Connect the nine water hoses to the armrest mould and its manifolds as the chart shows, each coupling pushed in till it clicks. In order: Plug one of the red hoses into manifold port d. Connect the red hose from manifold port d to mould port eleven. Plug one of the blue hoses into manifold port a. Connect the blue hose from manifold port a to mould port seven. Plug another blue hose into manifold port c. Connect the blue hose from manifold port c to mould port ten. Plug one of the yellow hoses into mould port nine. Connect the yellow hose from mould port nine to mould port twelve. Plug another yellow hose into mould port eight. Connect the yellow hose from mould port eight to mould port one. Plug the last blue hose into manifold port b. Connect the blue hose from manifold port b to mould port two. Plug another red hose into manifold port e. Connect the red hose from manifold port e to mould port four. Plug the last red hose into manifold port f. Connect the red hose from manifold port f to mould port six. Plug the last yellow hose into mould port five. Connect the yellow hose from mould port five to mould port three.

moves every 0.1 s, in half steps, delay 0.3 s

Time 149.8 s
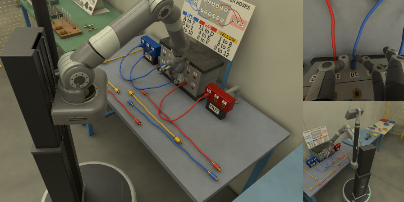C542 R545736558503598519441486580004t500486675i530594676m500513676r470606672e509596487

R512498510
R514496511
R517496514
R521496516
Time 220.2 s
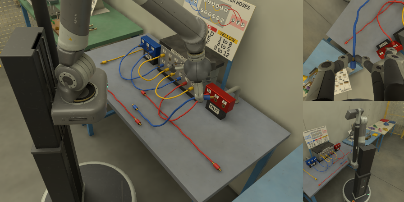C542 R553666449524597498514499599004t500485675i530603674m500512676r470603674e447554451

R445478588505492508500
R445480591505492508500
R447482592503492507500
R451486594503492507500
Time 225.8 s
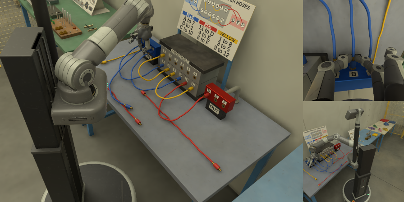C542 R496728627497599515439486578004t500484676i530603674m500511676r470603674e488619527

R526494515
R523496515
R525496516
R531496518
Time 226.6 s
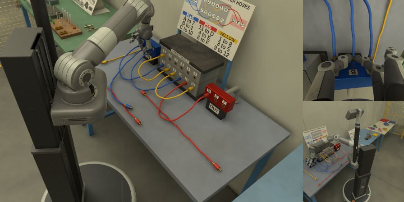C542 R497728628497599515438486578004t500484676i530603674m500511676r470602674e488621528

R505502503
hold
hold
R502502501
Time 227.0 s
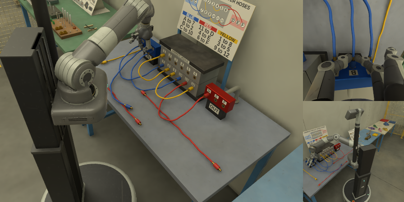C542 R497728628497599515439486578004t500484676i530603674m500511676r470602674e488621528

R498502499
hold
R498500499
hold
hold
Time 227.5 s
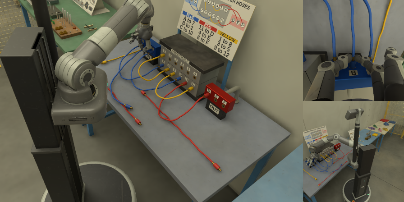C542 R497728628497599515439486578004t500484676i530603674m500511676r470602674e488620528

R497500498t500525487i500503498m500467481
R497498498t500511494i500514491m500484492r500514491
Rt500495499i500521485m500505500r500521485
R495494497t500489500i500518487m500513502r500517487
R492486495t500489500m500515502
R489474491i500505496r500505496
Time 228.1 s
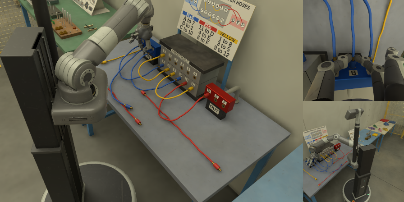C542 R497728628497599515439487578006t500483676i530611668m500512676r470612668e488620527

R483452475500506500500t500497500i500504496m500504500r500504497
R475432458498514499500r500505496
R476428439496520499500i500504497m500499500r500505495
R478436424496522499500
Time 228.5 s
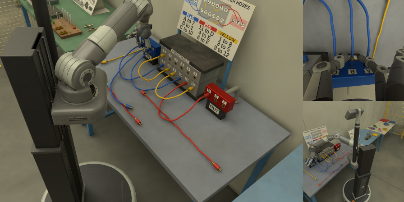C542 R494722625497599515440486579030t500473676i530622660m500526678r470620662e487613525

R483452413496526499500r500504497
R485464402494528501500i500501499
R484478396494528501500
R484488396494530501500r500501499
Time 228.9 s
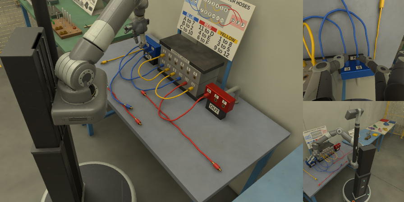C542 R490708609501599514454488588029t500473676i530624657m500525678r470621660e484593513

R484496396493532500500
R481502397493532500500
R482506395494532501500
R484508396494534501500
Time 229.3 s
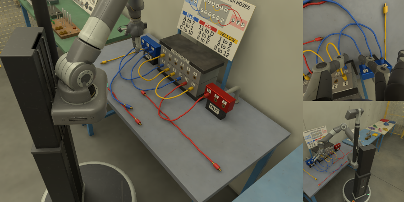C542 R486705587504599510475491596029t500473676i530625657m500525678r470625657e478578500

R484512396493534503500
R483516398493532503500
R483520401494532501500
R483524401494532501500
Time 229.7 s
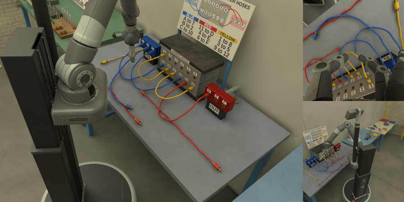C542 R482707564505600506501494600029t500473676i530624657m500525678r470624657e471568490

R484534404493530503500
R486546408495528504500
R489558419496526502500
R489568426496524502500
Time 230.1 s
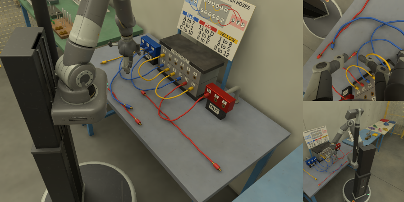C542 R478713542505600502525497597029t500473676i530624657m500525678r470624657e466564483

R489576436496522502500
R491580444497520501500
R494576462497514501500
R494564480500508500500
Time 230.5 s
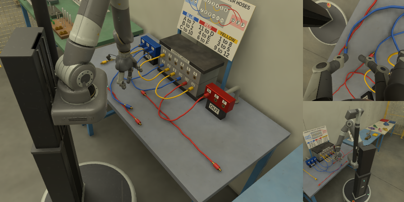C542 R476727525502600498543500590029t500473676i530624657m500525678r470624657e468567489

R498544492
R501526496
R501510498
hold
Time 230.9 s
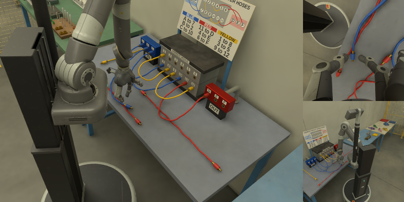C542 R475742519502600498550501587029t500473676i530624657m500525678r470624657e469575503

hold
R500500500
hold
hold
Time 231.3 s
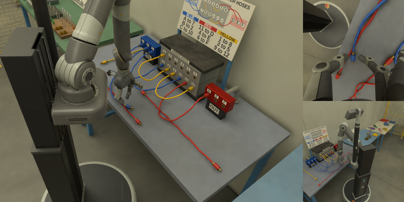C542 R475743519502600498550501587029t500473676i530624657m500525678r470624657e468576505

R504504498
R509508494498498499500
R515514491
R519518489500496500500
R519522489
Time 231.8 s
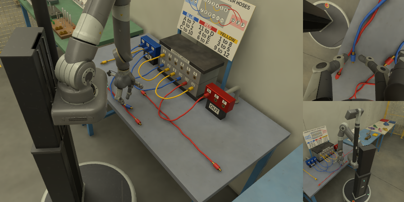C542 R476744519502600497549501587029t500473676i530624657m500525678r470624657e468577506

R515524491500498500500
R510522499498498499500
R506518506498496499500
R506510513500492500500
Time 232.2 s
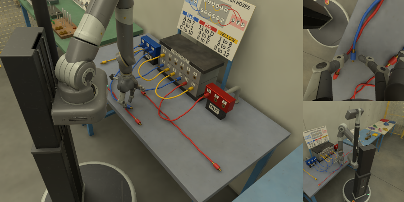C542 R480749516502600497547501588029t500473676i530624657m500525678r470624657e471581510

R508502517500490500500
R513500520501490498500
R513502520501490498500
R510500521502488501500t500502500
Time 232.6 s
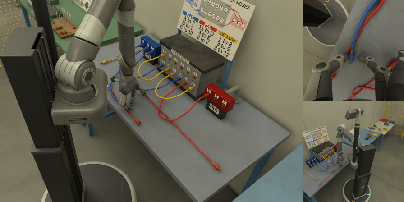C542 R481751519502600496543502590030t500472676i530624657m500525678r470624657e473584512

R510500521502488501500
R513502520501490498500
R510500521501490498500t500502500
R509500520502488501500
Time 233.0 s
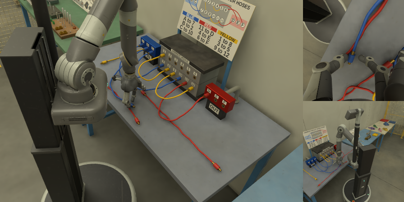C542 R484751523503600497535502594029t500472676i530624657m500525678r470624657e476584510

R505502515502488501500
R491498506500490500500t500502500
R478496500500490500500
R472496496501490498500
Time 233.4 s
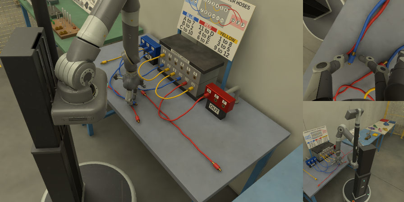C542 R486751527503600497527502596029t500473676i530624657m500525678r470624657e478585510

R474498493503492499500t500499500
R483506494502494501500
R495514497
R500514500
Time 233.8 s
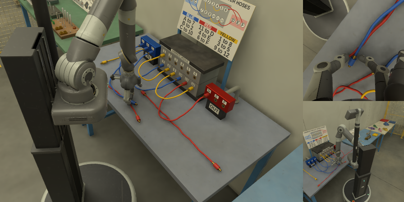C542 R480750527504600498520501598027t500474676i530624657m500525678r470624657e472584512

hold
R499506497m500501501
hold
hold
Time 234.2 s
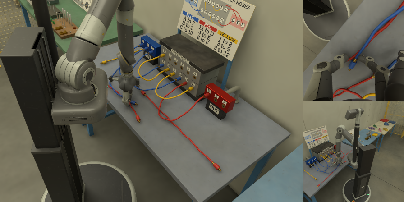C542 R480752526503600498519501598028t500473676i530624657m500524678r470624657e471586514

hold
R500502500500504500500
R502500501500510500500m500500501
R505498503500520500500t500499500
R508498503500528500500
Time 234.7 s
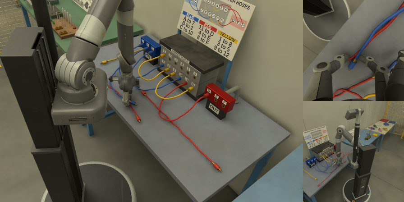C542 R480753526503600498520501598028t500474676i530624657m500524678r470624657e472586514

R508500503500532500500
R505502503500532500500
R505502503500528500500
R504504501500522500500m500501500
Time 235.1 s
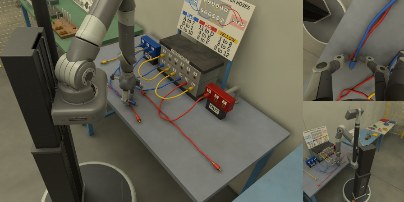C542 R481752527503600498538501592028t500473676i530624657m500524678r470624657e473586513

R503504499500514500500
R503504499500510500500
R502504501m500503500
Rt500501500
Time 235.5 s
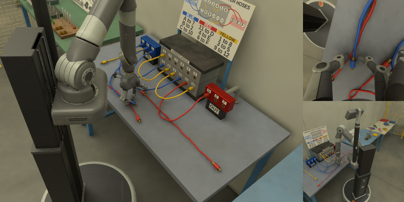C542 R482753527502600497554501584027t500473676i530624657m500523678r470624657e474586513

Rm500503501
hold
Rt500503499i500499501m500496499
R500504500498500499500t500513496i500494505m500482494r500495505
R500504500497500501500t500522492i500493506m500468486r500493506e514506497
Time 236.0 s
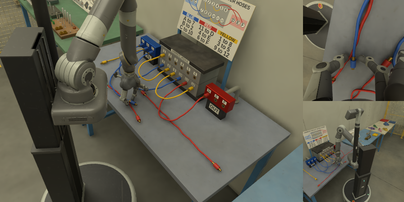C542 R482753527502600497556501583028t500473676i530624657m500524677r470624657e474586513

R501504503496498502500t500526489i500492506m500464481r500493506e525508490
R503502502495498504500t500523490i500492506m500472485r500492506e525508490
R502504501494500506500i500492506m500472485r500492506
R499504502494500506500t500522490i500492505r500492506
R499504502496500502500t500522490i500492505m500471485r500492505
